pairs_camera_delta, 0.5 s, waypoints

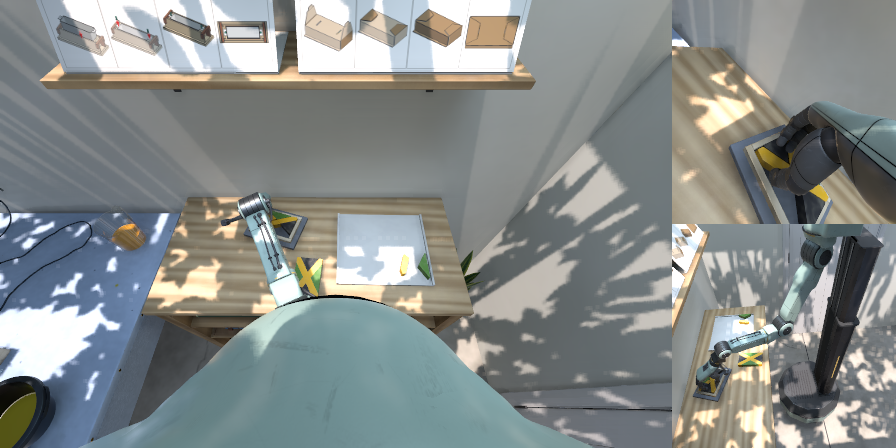R -280 -14 1002, 0 56 83, -24 -80 54, 39, tips 19 27 148, 30 85 150, 8 85 150, -13 49 80. Base. Head 0 56. Camera 891, 0 -56 -83

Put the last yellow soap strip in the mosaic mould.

position x=+155 y=+11 z=-43 rotation rx=+0.0 ry=+11.3 rz=+16.8 grip=+4 thumb thumb_x=+0 thumb_y=-2 thumb_z=+0 index index_x=+0 index_y=+1 index_z=+0 middle middle_x=+0 middle_y=+2 middle_z=+0 ring ring_x=+0 ring_y=+0 ring_z=+0 | base forward=+0 left=+0 turn_left=+0.0 | head pan=+0.2 tilt=+0.0
